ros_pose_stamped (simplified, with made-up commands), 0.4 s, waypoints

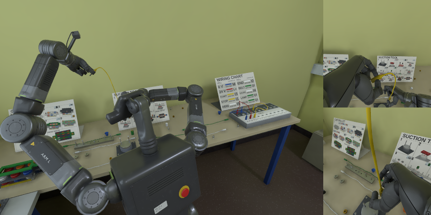R 529 -25 995, 0 56 -83, 100 -1 0, 18, tips 17 24 107, 17 70 108, 6 44 74, -10 40 66, -21 39 60. L 522 57 1302, -1 -65 -76, -100 2 0, 1, tips 17 -34 106, 19 -57 107, 7 -45 62, -10 -43 56, -22 -42 51. Base. Camera -341 179 1496, 77 -44 -46, -53 -85 -6
right_pose: {position: {x: 0.5291, y: -0.0253, z: 0.9950}, orientation: {x: -0.678, y: -0.674, z: -0.206, w: 0.206}}
right_gripper: {position: 0.0181}
right_thumb: {thumb_x: 0.0173, thumb_y: 0.0237, thumb_z: 0.1067}
right_index: {index_x: 0.0173, index_y: 0.0701, index_z: 0.1080}
right_middle: {middle_x: 0.0063, middle_y: 0.0435, middle_z: 0.0740}
right_ring: {ring_x: -0.0096, ring_y: 0.0399, ring_z: 0.0662}
right_little: {little_x: -0.0211, little_y: 0.0391, little_z: 0.0597}
left_pose: {position: {x: 0.5217, y: 0.0570, z: 1.3016}, orientation: {x: 0.659, y: -0.669, z: 0.242, w: 0.244}}
left_gripper: {position: 0.0015}
left_thumb: {thumb_x: 0.0174, thumb_y: -0.0344, thumb_z: 0.1060}
left_index: {index_x: 0.0189, index_y: -0.0566, index_z: 0.1072}
left_middle: {middle_x: 0.0065, middle_y: -0.0451, middle_z: 0.0623}
left_ring: {ring_x: -0.0104, ring_y: -0.0426, ring_z: 0.0559}
left_little: {little_x: -0.0221, little_y: -0.0421, little_z: 0.0510}
base: {forward: 0.0000, left: 0.0000, turn_left: 0.000}

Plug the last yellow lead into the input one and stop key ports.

right_pose: {position: {x: 0.5286, y: -0.0257, z: 0.9960}, orientation: {x: -0.678, y: -0.674, z: -0.208, w: 0.209}}
right_gripper: {position: 0.0183}
right_thumb: {thumb_x: 0.0173, thumb_y: 0.0235, thumb_z: 0.1067}
right_middle: {middle_x: 0.0063, middle_y: 0.0435, middle_z: 0.0741}
right_ring: {ring_x: -0.0104, ring_y: 0.0397, ring_z: 0.0663}
right_little: {little_x: -0.0205, little_y: 0.0389, little_z: 0.0589}
left_pose: {position: {x: 0.5210, y: 0.0572, z: 1.3016}, orientation: {x: 0.659, y: -0.670, z: 0.242, w: 0.244}}
left_gripper: {position: 0.0000}
left_thumb: {thumb_x: 0.0186, thumb_y: -0.0390, thumb_z: 0.1040}
left_index: {index_x: 0.0193, index_y: -0.0528, index_z: 0.1054}
left_middle: {middle_x: 0.0065, middle_y: -0.0451, middle_z: 0.0622}
left_ring: {ring_x: -0.0106, ring_y: -0.0428, ring_z: 0.0557}
left_little: {little_x: -0.0214, little_y: -0.0412, little_z: 0.0516}
base: {forward: 0.0001, left: 0.0004, turn_left: 0.000}
